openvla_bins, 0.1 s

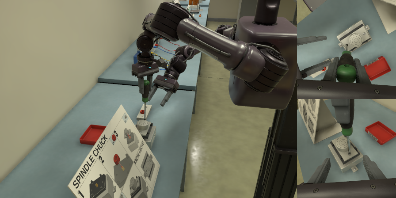R 34 8 1261, -51 82 -26, -76 -29 58, 70. L -13 -41 1184, 0 90 44, -77 28 -57, 31. Base. Camera 741, 0 -89 -45

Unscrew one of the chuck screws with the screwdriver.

128 128 128 128 128 128 162 128 128 128 128 164 146 0 128 128 128
